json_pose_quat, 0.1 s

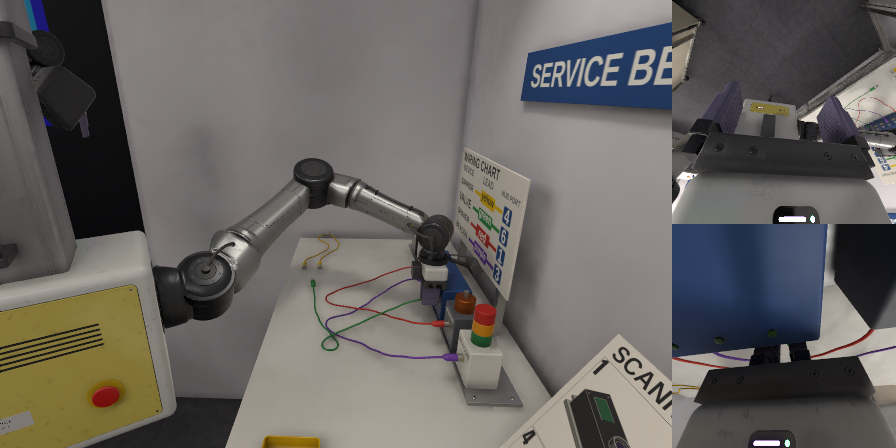R -25 -743 917, 0 1 -100, -86 51 0, 14. L 448 -9 1310, 0 0 -100, 0 -100 0, 94. Base. Camera -613 -159 1401, 83 -45 -34, -48 -88 0
{"right": {"position": [-0.025, -0.743, 0.917], "rotation": [0.003, -0.493, 0.870, 0.003], "gripper": 0.014}, "left": {"position": [0.448, -0.009, 1.310], "rotation": [0.000, -1.000, 0.000, 0.000], "gripper": 0.094}, "base": [0.000, 0.000, 0.000]}

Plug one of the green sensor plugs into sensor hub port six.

{"right": {"position": [-0.024, -0.743, 0.918], "rotation": [0.002, -0.493, 0.870, 0.002], "gripper": 0.025}}
